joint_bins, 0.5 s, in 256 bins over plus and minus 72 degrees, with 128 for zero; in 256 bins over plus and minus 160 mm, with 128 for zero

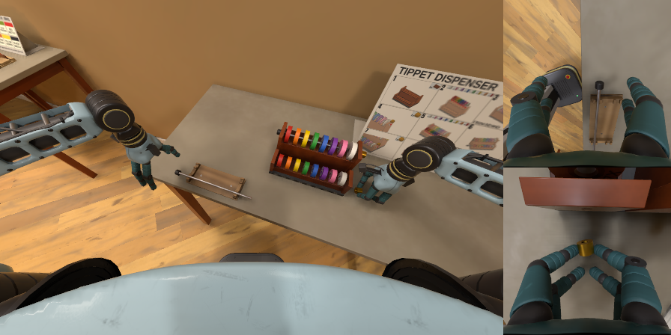R joints 80 93 -101 121 81 -70 47, 351 -387 16, 2 5 -100, 95 -32 0, 18, tips 19 -18 130, 19 16 130, -19 11 128, -19 -11 129. L joints 89 74 -96 120 86 -84 -154, 403 291 87, 0 0 -100, 94 -35 0, 111, tips 19 64 132, 19 -64 132, -19 -64 132, -19 64 131. Torso joints 706. Base. Head 0 58. Camera 121 0 541, 53 0 -85, 0 -100 0

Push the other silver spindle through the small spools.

128 128 128 128 128 128 128 7 128 128 128 128 128 128 128 128 128 128 128 128 127 122 128 129 127 128 135 234 128 124 128 128 132 128 128 133 128 128 123 128 128 128 128 128 128 128
